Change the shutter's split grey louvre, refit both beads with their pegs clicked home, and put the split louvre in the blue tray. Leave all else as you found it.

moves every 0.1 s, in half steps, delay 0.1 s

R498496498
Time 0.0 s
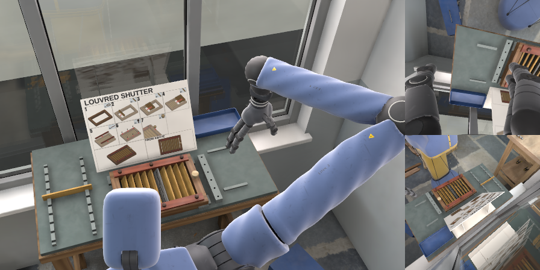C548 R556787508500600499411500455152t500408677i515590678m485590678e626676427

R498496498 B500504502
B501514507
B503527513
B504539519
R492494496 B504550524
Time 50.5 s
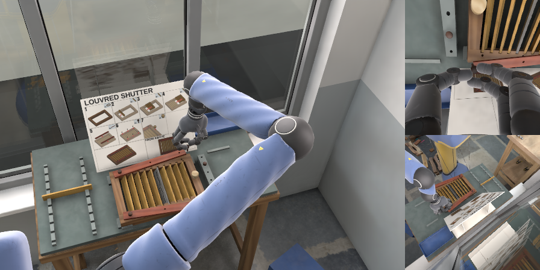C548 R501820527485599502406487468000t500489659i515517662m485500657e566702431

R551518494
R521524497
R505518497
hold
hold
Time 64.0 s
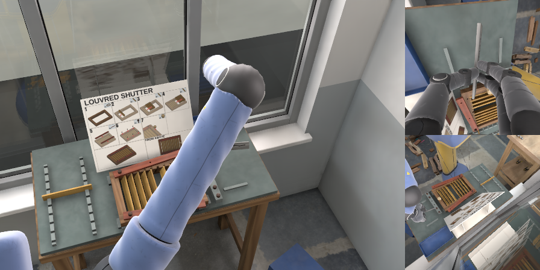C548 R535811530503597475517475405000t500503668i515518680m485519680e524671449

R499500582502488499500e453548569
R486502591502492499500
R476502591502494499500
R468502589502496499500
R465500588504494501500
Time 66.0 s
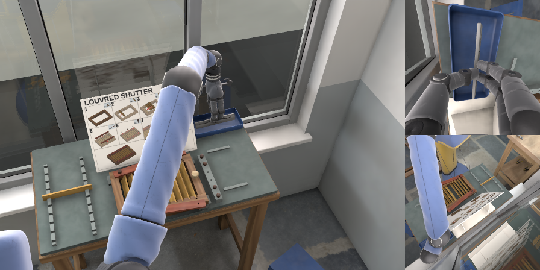C548 R524829578507597478530477408000t500503669i515518680m485519680e492703482

R499504496
hold
hold
hold
Rt500498502i500507500m500507500
Rt500496504i500508500m500508500
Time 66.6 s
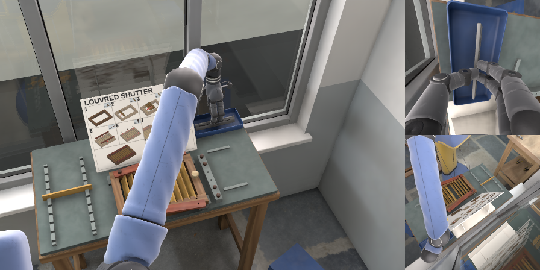C548 R524831578507597478530477407000t500502669i515519680m485519680e493703482

Rt500495504i500508499
Rt500498501i500503500
Rt500502498i500499500m500499500
Rt500504497i500498500m500498499
Ri500499499
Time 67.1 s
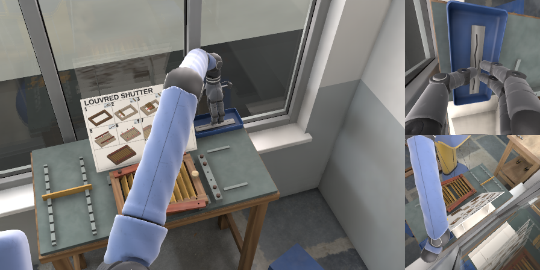C548 R524831578507597479530477407000t500502669i515524679m485524679e493703482

hold
Rt500501499m500500499
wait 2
R499472498
R499448494
R504430476502500500500
R513430456504500501500
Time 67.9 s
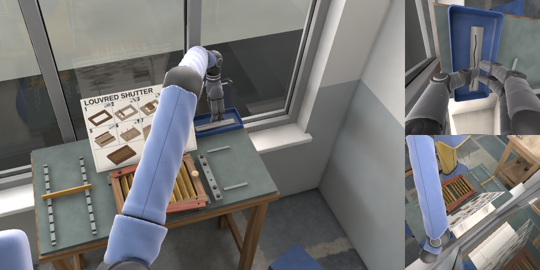C548 R524824577507597479530478407000t500503669i515525678m485524678e493696479

R520450441505500503500
R524478432505500503500
R525494430506500501500e549458456
R522496425508500502500e538448452
R524492417508500502500e533444446
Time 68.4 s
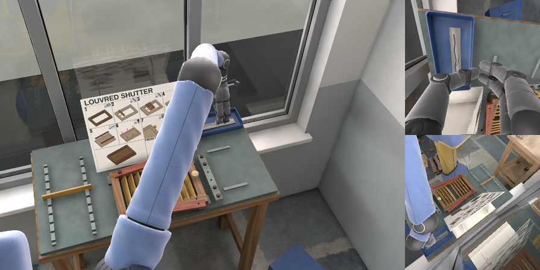C548 R530817562505599485531484406000t500503669i515525678m485524678e507678464

R526490409508500502500e545450441
R526492408509500504500e558460438
R522496409509500504500e563466435
R504496406509500504500
R478494404507500504500
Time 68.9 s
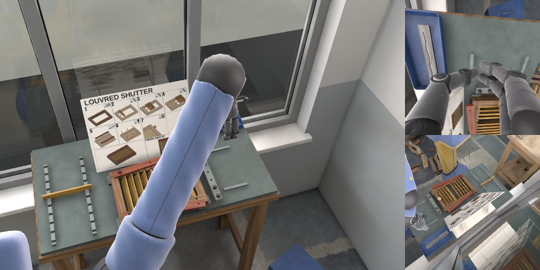C548 R536816538502600494531493405000t500503669i515525678m485524678e522663443

R444494417508500502500
R416494437508500502500e541492456
R400498454506500501500e539506472
R398500461503500503500e536516486
R395498467503500503500e536522494
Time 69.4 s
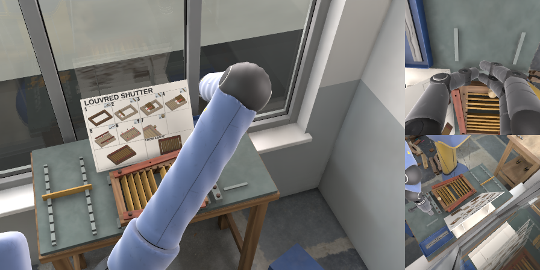C548 R517816521500600502531502405000t500503669i515525678m485524678e531658430

R393496466505500503500
R393496464505500503500
R393498464503500503500
R393498464503500503500
R395498465505500503500e502518519
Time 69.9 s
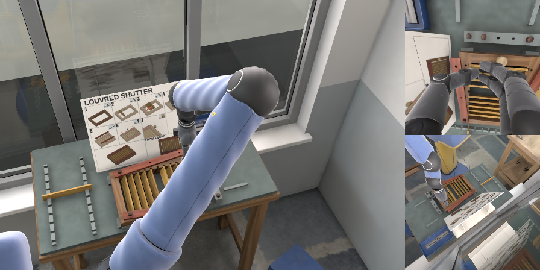C548 R489816512498600506531506405000t500503669i515525678m485524678e532659430

R395498465505500503500e501518521
R395498465505500503500e485512527
R393498466505500503500e472504530
R391498464505498503500e483518537
R393498464505500503500e496536542
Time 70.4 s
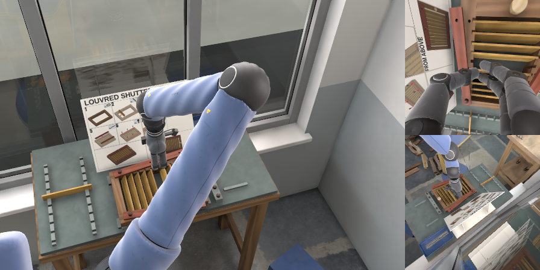C548 R461816504497599511531512406000t500503669i515525678m485524678e527661437

R397498465505500503500e482526543
R395498465505500503500e453506540
R393496464505500503500e450510546
R391498464505500503500e461526552
R395498467505498503500e460532554
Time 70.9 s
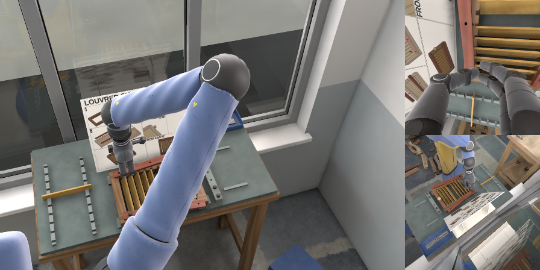C548 R433816495496599517531517406000t500503669i515525678m485524678e515664448

R395500465505498503500e452532554
R395498465505500503500e449538558
R393498464505500505500e443540558
R395498465505500505500e434532552
R401508466505500503500e418520544
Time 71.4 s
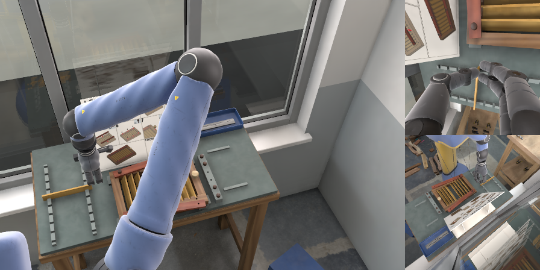C548 R405817487493597521530522407000t500503669i515525678m485524678e497670462

R413518469505500503500e427536546
R442530478e463560551
R476536490e497572549
R495526497e509552533
Re507524514
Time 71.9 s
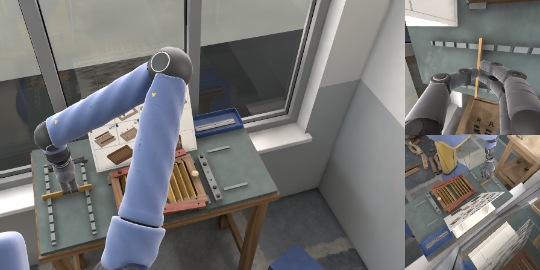C548 R389824482492597524530525408000t500503669i515525678m485524678e486681473

hold
hold
hold
hold
hold
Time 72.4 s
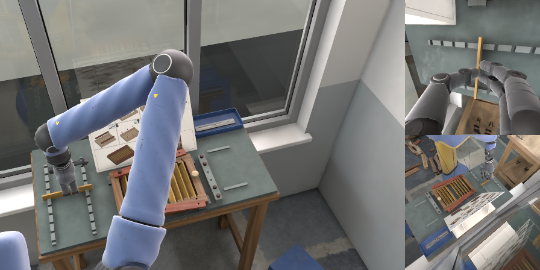C548 R389824482492597524530526408000t500503669i515525678m485524678e486682473

hold
hold
R500506498
R504516499
R504522499
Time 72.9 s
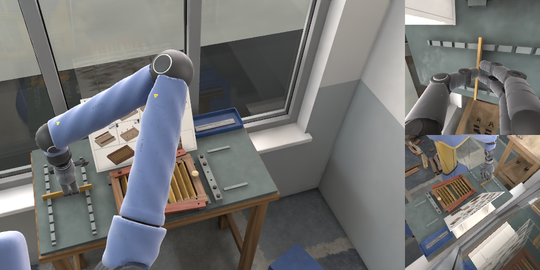C548 R389826482492597524530525408000t500503669i515525678m485524678e486683474

R504518499
R502512499
R500508498
R501504496
R501502496
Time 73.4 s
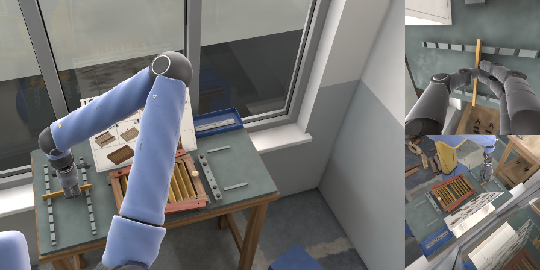C548 R390830482492597524530526408000t500503668i515525678m485524678e485685475

Rt500499501
Rt500497502
Rt500495504
Rt500494504
Rt500494505
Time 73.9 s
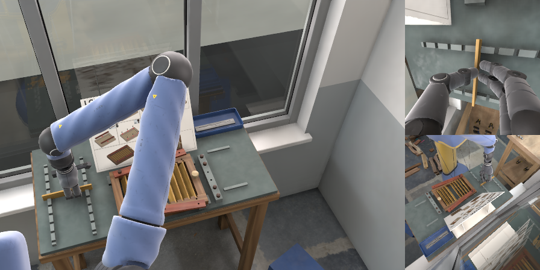C548 R390830482492597524530526408002t500500671i515525678m485524678e485685475

Rt500494504i500498500m500498500
Rt500507495i500492500m500492500
Rt500516488i500492500
Rt500515489i500491500m500491500
Ri500491499m500491499
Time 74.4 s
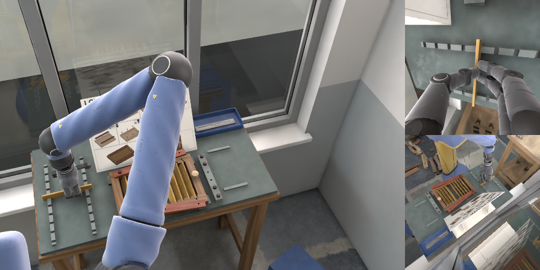C548 R390830482492597524530525408000t500504668i515521679m485521679e485685475

Ri500490498m500490498
Ri500489497
Rt500511492m500490498
Ri500490498
Rm500491498
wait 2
R501494496
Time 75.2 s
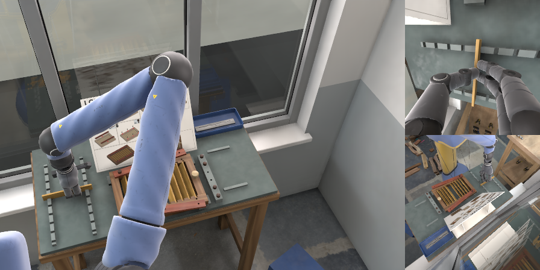C548 R390830482492597524530525408000t500503668i515519680m485519680e485685475

R501484496
R499466496
R499448496
R503426497e537476476
R511416496e548476470
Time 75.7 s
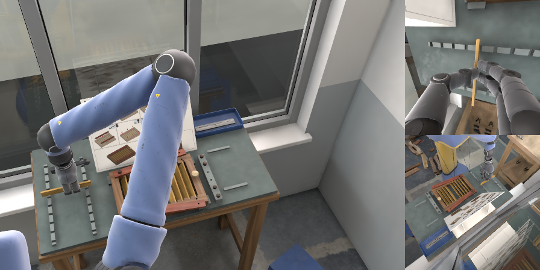C548 R391820482492597524530526408000t500503668i515519680m485519680e489680471

R525430498498508501500
R539458499493516503500
R553480500489526504500
R561492502486532505500
R569496502486534507500
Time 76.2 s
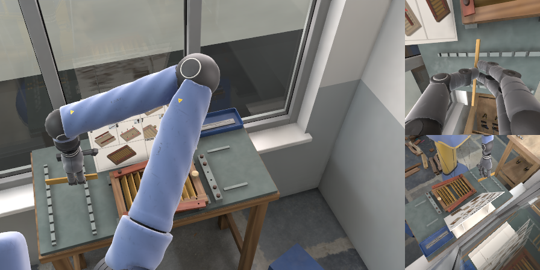C548 R402810482492598519513520403000t500503668i515519680m485519680e507681465

R574498499486534507500
R578496500486536505500e600562485
R578496502486536505500
R577498504486536505500
R578498502486534505500
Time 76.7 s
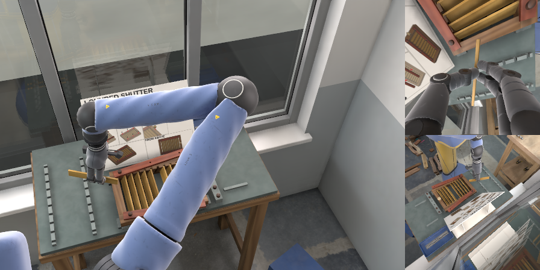C548 R422810483489599509480507402000t500503668i515519680m485519680e535697460

R578496500486534505500
R578496500486536505500
R578498502486536505500
R574498501486534505500
R553498500489524502500e550588479
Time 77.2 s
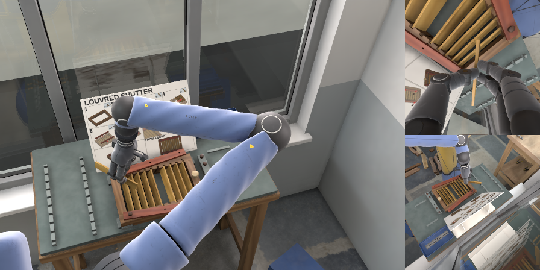C548 R443810483484599500450492414000t500503668i515519680m485519680e559725451

R533498500494514501500e523534483
R521496499497510497500e516500483
R519496498498510500500e517504481
R521496499496510499500e521508482
R523496499496510501500e519512482
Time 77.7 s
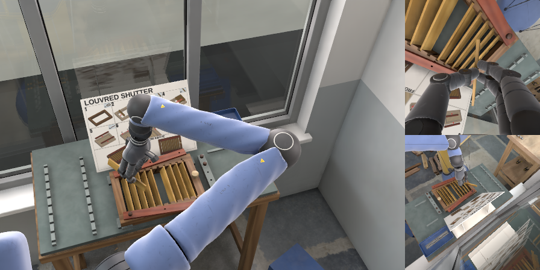C548 R450810484483598497441488420000t500503668i515519680m485519680e564729446

R521498499496508501500e521516482
R519498498498508501500e517510481
R521496499496510499500e519500480
R523496497496512501500e521490472
R523496499496512501500e522470466
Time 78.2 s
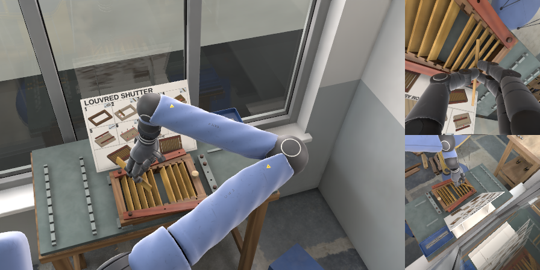C548 R456810484481598495434484426000t500503668i515519680m485519680e569729441

R523496499496510501500e519454463
R525498498496510501500e517456463
R529496499495514503500
R545496500493522504500
R567496502490530506500
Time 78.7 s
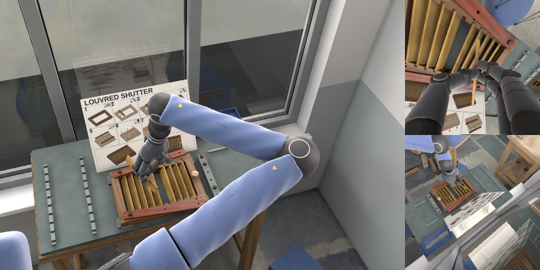C548 R464810484478597493426478437000t500503668i515519680m485519680e573718430

R580496501488534507500
R579496498486534509500
R566498499486534509500
R553502500488532507500
R539520499493522504500
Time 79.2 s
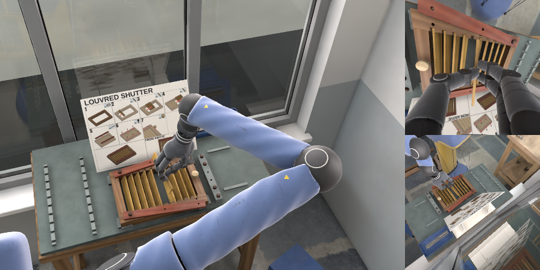C548 R482811485468594489412466465000t500503668i515519680m485519680e580707411

R528538496498510501500
R512546495500504500500
R497540495
R495522497500500498500
hold
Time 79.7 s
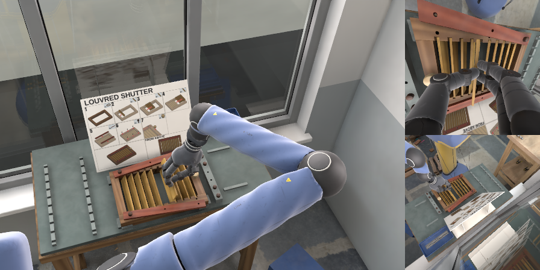C548 R485821484467594489411465471000t500503668i515519680m485519680e581709411

hold
R499498496
hold
hold
R499496498
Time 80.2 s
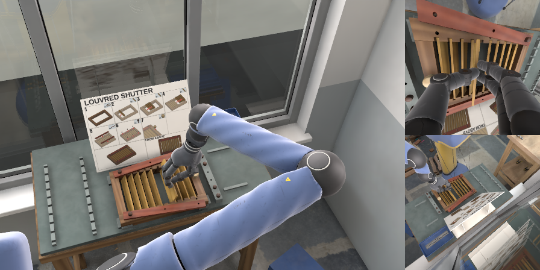C548 R485821484467594489411466470000t500503668i515519680m485519680e581709411

hold
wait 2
R493500496495496503500
R485502492489494504500
R485506494
R492504498496498499500
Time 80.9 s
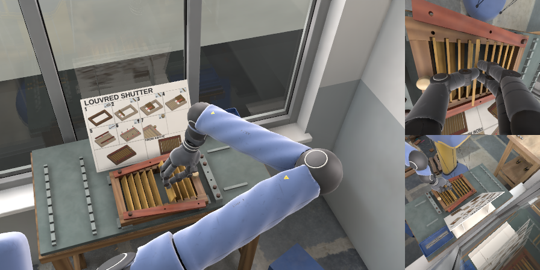C548 R483822484466593484412463470000t500503668i515519680m485519680e580711415

R497502497
R499502496
R499504496
R499502498
R497502497
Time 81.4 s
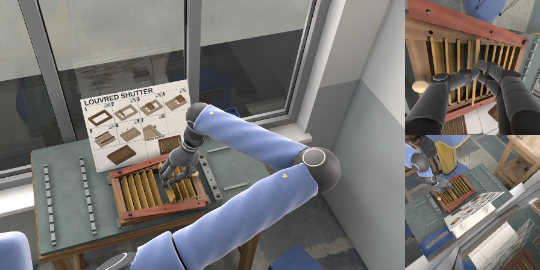C548 R483823483467593483412463470000t500503668i515519680m485519680e580712416

R495502497
hold
hold
hold
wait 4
R501500504494498509500
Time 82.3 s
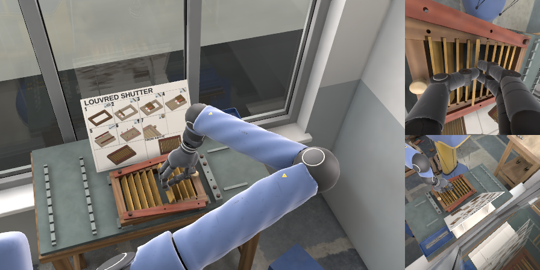C548 R482824483467593483412463470000t500503668i515519680m485519680e580712416

R502502509490498516500
R501504504495500513500
R499502498501502506500
R497498495503502503500
R499500498504502501500
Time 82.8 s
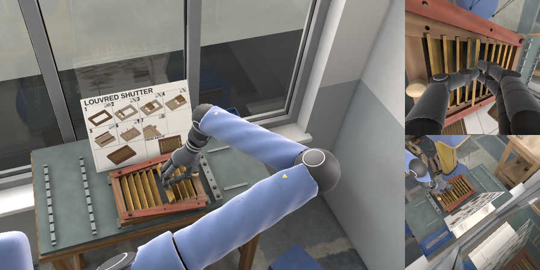C548 R482825484459589479416454471000t500503668i515519680m485519680e581713416

R500500498
R499502498502502500500
R497504495502502500500
R495504495504502501500
R495504495504502501500
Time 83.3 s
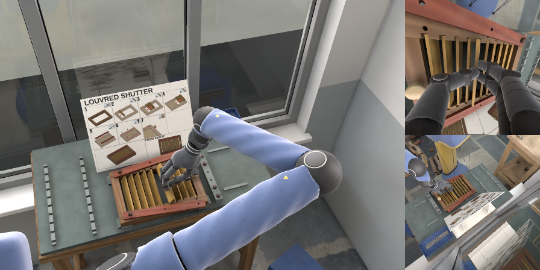C548 R482826484458589481416455471000t500503668i515519680m485519680e581713414

R495502495
hold
hold
R499498496
hold
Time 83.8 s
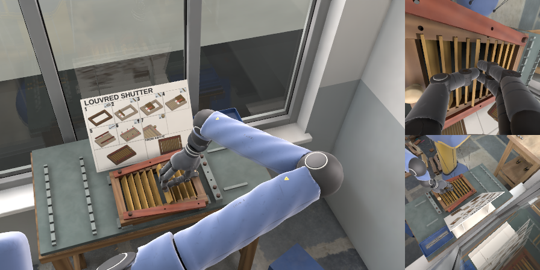C548 R481827483458589483416455471000t500503668i515519681m485519680e581713413

hold
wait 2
R495506497502502500500
R489514493
R488516491502502500500
R489512493
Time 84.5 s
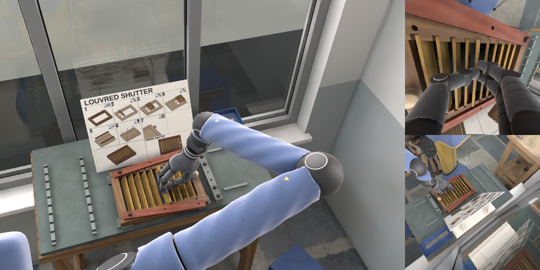C548 R479830482457589484416455472000t500503668i515519681m485519680e582714414

R493508496
R495504497
hold
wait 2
Rt500497502i500504500m500507500
Rt500495504i500505500m500508500
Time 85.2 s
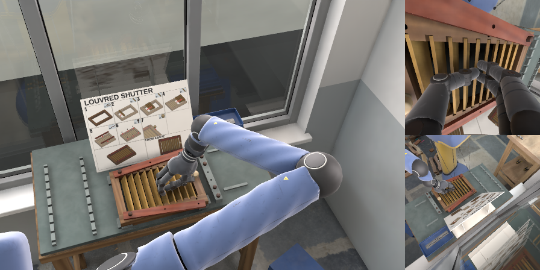C548 R478832482457589485416455472000t500503668i515519681m485519680e582715414

Rt500493505i500507500
Rt500493505i500503500m500503500
Rt500492504i500499500m500499500
R500502498i500497500m500497500
Rt500493502i500497500
Ri500498500
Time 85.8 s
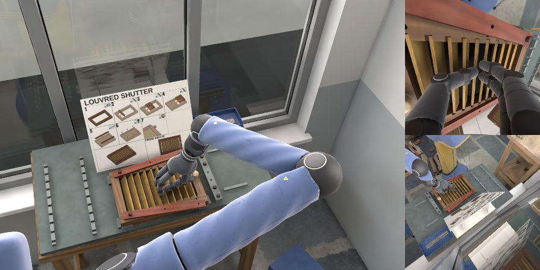C548 R478831482457589485415455472000t500501670i515522681m485524680e582715414

Rt500493502
Rt500494502
Rt500494503
Rt500494504
R502498499t500495504
R506488499t500496504
R512478501
R510468500t500498502
R503466497t500502499
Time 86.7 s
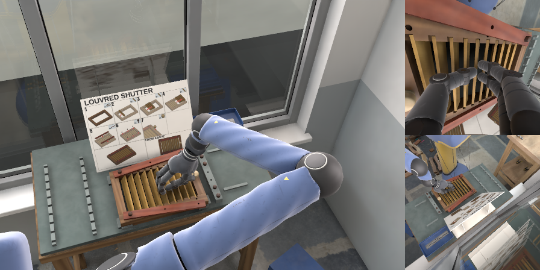C548 R480829483457589485415455472002t500498673i515521680m485523680e582713412

R499476498t500504497i500502499m500500499
Rt500504496i500502498m500501498
R500498498t500503497i500503498
hold
hold
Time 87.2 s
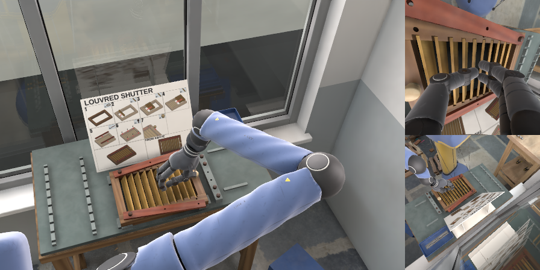C548 R480825483457589485415455472000t500502669i515523678m485524678e582712412

hold
R506488508503500497500t500471502i500514487m500514487
R517480523503500495500t500466496i500510482m500510482
R534482547506500491500t500468489
R547490569508500485500t500486489i500497493m500497493
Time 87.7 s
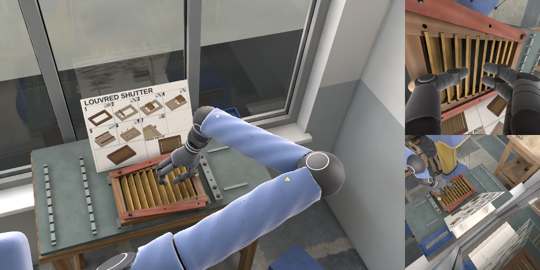C548 R484823488461591487414458471039t500472665i515533662m485533662e581711413

R555494581510502484500t500497494i500492498m500492498
R556496583510502482500t500501498i500494499m500494499e484514539
R558496584510500482500t500504500i500495500m500495500
R558496584511500480500t500506500
R558496584511502480500t500500499i500497500m500497500
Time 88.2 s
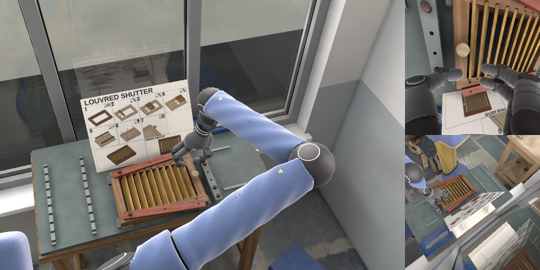C548 R500823511474597495409474468031t500471659i515525660m485525660e576713423

R555498579510502482500t500500499i500497499m500496499
R543510562510502486500i500499499m500499499
R529522542509500490500t500503500i500499499m500499499
R516528520506500493500t500503501i500501500m500502500
R505528505
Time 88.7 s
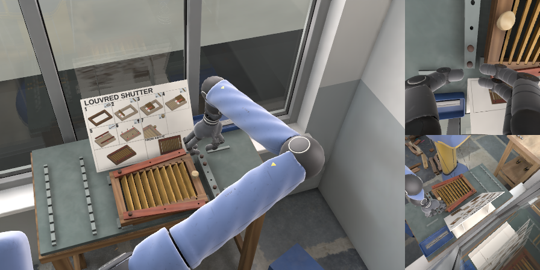C548 R510827526484599501406485468027t500473658i515523659m485523659e573717430

R498518500
R499506498
hold
hold
hold
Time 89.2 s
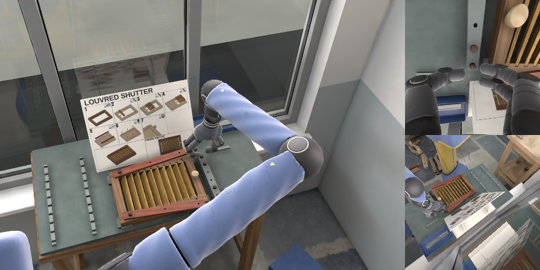C548 R510830526485599501406486468027t500474659i515524660m485524660e573718431

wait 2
R499508498t500505500i500496500m500496500
R499518498
R499516498i500496500m500496500
R499506498t500503500i500496500m500496500
R499500498t500503500i500496500m500496500
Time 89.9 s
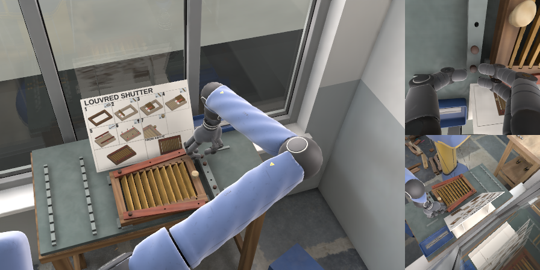C548 R510834526485599501406486468019t500479659i515520660m485520660e573719431

R500498498t500503500i500496501m500496501
Rt500503500i500496501m500496501
Rt500504500i500495500m500495500
Rt500504500i500500499m500495500
Rt500504500m500495500
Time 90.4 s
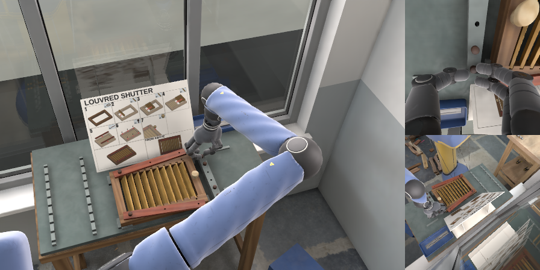C548 R510834526485599501406486468009t500484659i515516661m485514660e573719431

Rt500504500m500495500
Rt500504500m500495500
Rt500500499i500499500m500499499
Rt500502497i500496498m500499498
Rt500504496i500494497m500497497
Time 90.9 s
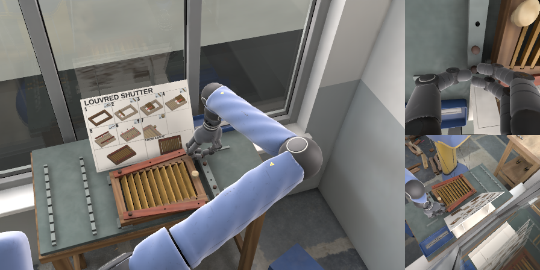C548 R510834526485599501406486468003t500487659i515517660m485508660e573719431

Rt500506496i500494497
Ri500493498m500497499
R499492498i500493497
R499488498t500506497i500492497m500498500
R500484498
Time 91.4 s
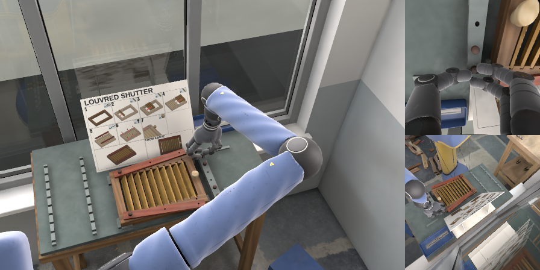C548 R510833526485599501406486468001t500487658i515517660m485505658e573719431

R500478498
R499470498
R499462496t500506497i500491496m500499500
R499454496e494480499
R492450498e485464503
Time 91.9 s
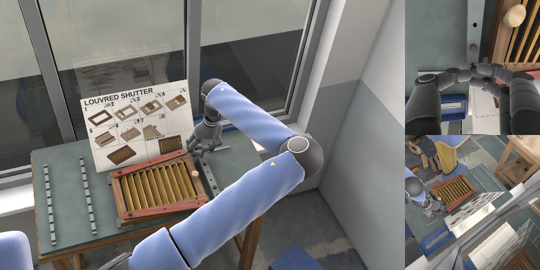C548 R510827526485599502406486468000t500488659i515517661m485504658e573715430

R463458499e481484518
R432472502e484518533
R413488504
R415494504
R432500502e478526540
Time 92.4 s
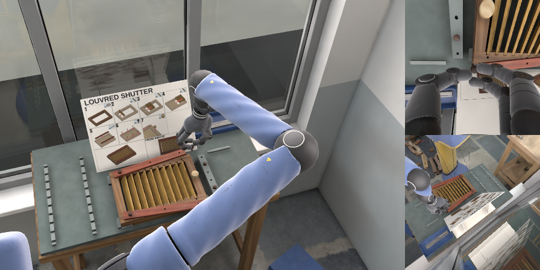C548 R496820527485599502406487468000t500488659i515517661m485503658e568718437

R453500499e475490527
R474498498t500507496i500490495e480474514
Re489476504
Re492480500
R500496498e492482500
